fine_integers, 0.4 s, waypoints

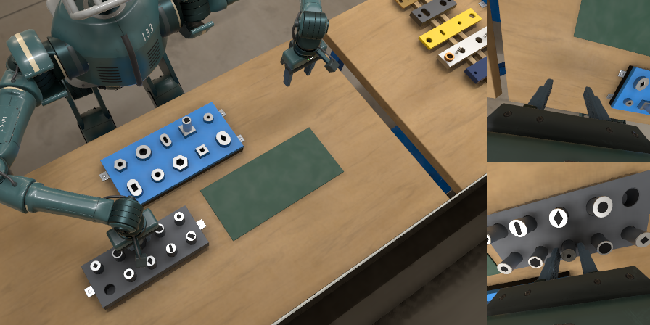R 518 -201 60, 0 -1 -100, 1 -100 1, 34. L 360 379 157, 0 0 -100, 1 -100 0, 60. Base. Camera 882 -210 1253, -31 27 -91, 53 84 6
51831,-20074,6010,31353,212,-78,3421,35969,37924,15656,31377,224,-62,5956,0,0,0

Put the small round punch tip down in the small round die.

51829,-20076,6260,31358,214,-69,0,35988,37900,15666,31376,225,-61,5956,-22,13,0
